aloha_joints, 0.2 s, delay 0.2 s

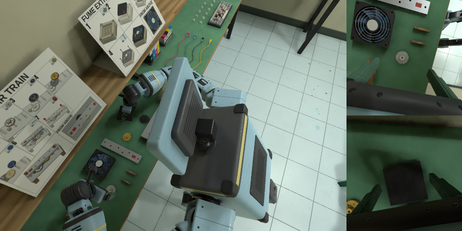R joints 113 42 -76 99 68 -83 47, 611 -202 829, 34 6 -94, 16 -99 0, 110. L joints 132 53 -85 99 109 -91 -51, 520 242 932, -4 -26 -97, -98 17 0, 110. Torso joints 300. Base. Camera 175 308 1892, 13 -46 -88, -96 -27 0
[2.310, 0.918, -1.480, 1.736, 1.903, -1.595, -0.890, 1.00, 1.966, 0.726, -1.334, 1.733, 1.185, -1.456, 0.824, 1.00, 0.300, 0.000, 0.000, 0.000]

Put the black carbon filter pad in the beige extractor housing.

[2.310, 0.918, -1.480, 1.736, 1.903, -1.594, -0.890, 1.00, 1.951, 0.727, -1.338, 1.734, 1.172, -1.442, 0.825, 1.00, 0.300, 0.000, 0.000, 0.000]
